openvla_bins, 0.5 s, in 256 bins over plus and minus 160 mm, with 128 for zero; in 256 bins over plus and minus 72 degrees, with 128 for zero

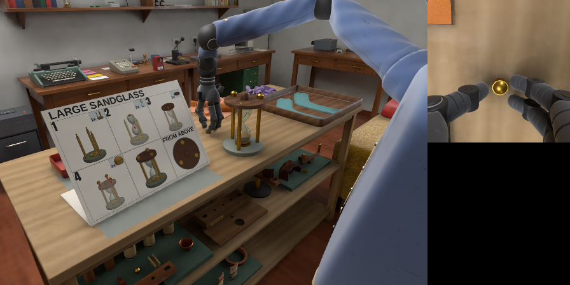R -23 -72 1197, 1 90 43, 64 33 -69, 27, tips 0 -25 177, 15 24 178, -15 24 178. Base. Camera 493, -1 -90 -44

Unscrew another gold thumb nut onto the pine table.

128 73 103 129 158 143 47 128 127 128 128 128 128 128 128 128 128 128 128
